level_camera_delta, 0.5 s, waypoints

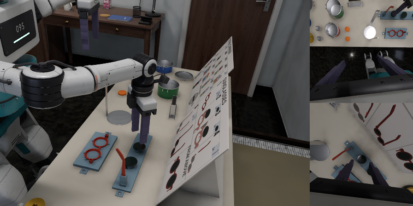R -9 577 721, -1 100 0, 44 0 -90, 61. L -227 367 1027, 0 100 0, -7 0 -100, 128. Camera 659, 4 53 85, 100 -8 0

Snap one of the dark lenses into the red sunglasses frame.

R505531501500492499500 L500500500
